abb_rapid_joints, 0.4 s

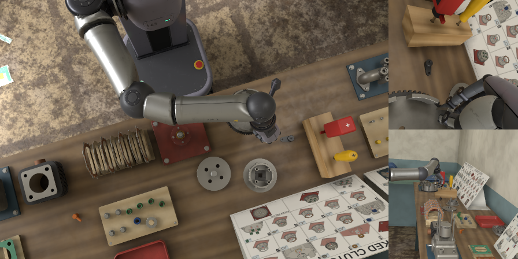R joints 91 -4 100 69 -107 -85 45, 492 188 138, -26 -13 -96, 86 43 -29, 0, tips 14 34 104, 18 46 106, 1 44 105, -11 39 102. Torso joints 702. Base. Camera 548 -30 1122, -11 3 -99, 30 95 0
MoveAbsJ [91.5,-4.3,100.0,68.7,-106.9,-85.5,45.5], vmax, fine, tool0;
g_MoveTo 0.0;
Set_thumb [13.5,34.2,104.2];
Set_index [18.1,46.0,105.9];
Set_middle [0.9,43.7,104.5];
Set_ring [-10.6,38.5,101.9];
Set_torso [701.9];
Set_base [0.0,0.0,0.0];

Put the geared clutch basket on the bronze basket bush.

MoveAbsJ [91.6,-3.8,100.4,69.1,-106.3,-86.0,45.3], vmax, fine, tool0;
Set_thumb [15.7,66.2,86.1];
Set_index [15.6,23.0,93.9];
Set_middle [3.7,34.2,99.3];
Set_ring [-10.0,36.5,100.9];
Set_base [0.0,-27.6,-0.1];
